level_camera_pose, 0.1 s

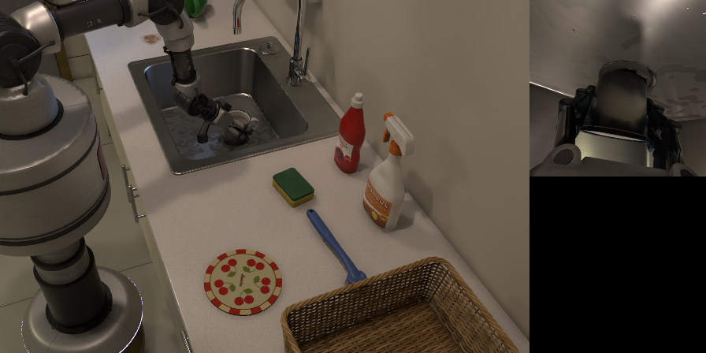R -42 1100 1317, 49 74 45, -68 0 74, 82. Camera 1879, 3 71 71, 100 -4 0
R490775579549574545432500574082

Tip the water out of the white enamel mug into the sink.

R489776579549574545432500574106
